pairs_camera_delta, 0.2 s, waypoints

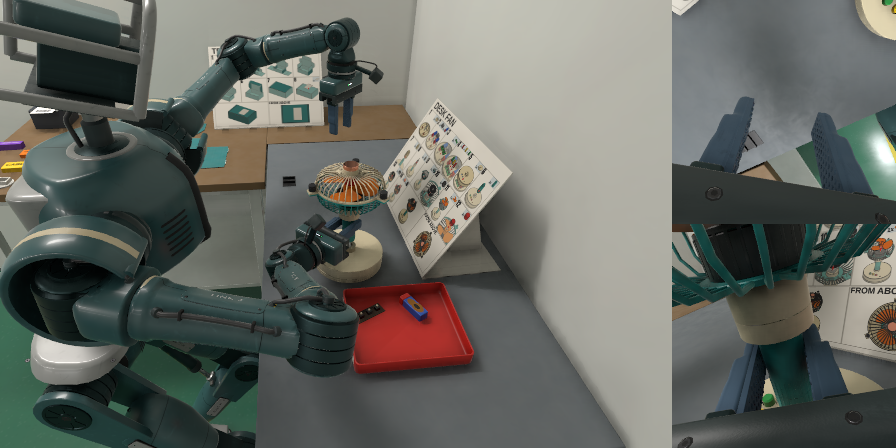R 31 -5 958, 63 -45 63, 77 38 -51, 29. L 11 -242 1045, -1 80 60, -59 47 -65, 46. Base. Camera 673, 1 -81 -59

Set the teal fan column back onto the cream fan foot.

R: position x=+0 y=+3 z=+2 rotation rx=+0.1 ry=+0.0 rz=+0.0 grip=-29 | L: position x=+0 y=+0 z=+0 | base forward=+0 left=+0 turn_left=+0.0
